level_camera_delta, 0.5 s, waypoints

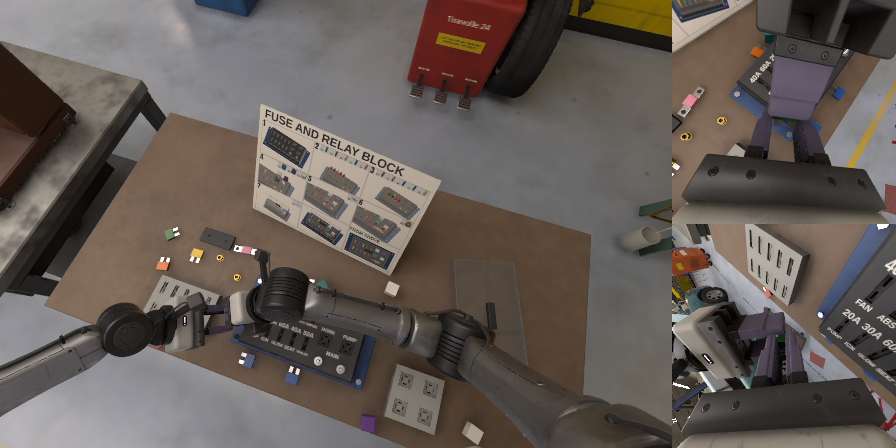R -205 666 60, -70 71 -13, 69 71 14, 9. L -234 684 54, 70 70 14, 19 0 -98, 28. Base. Head -11 69. Camera 1660, 0 93 36, 100 0 0

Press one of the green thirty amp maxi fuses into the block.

R501499500499501499491 L500500500500500501511 B500500500 E500500
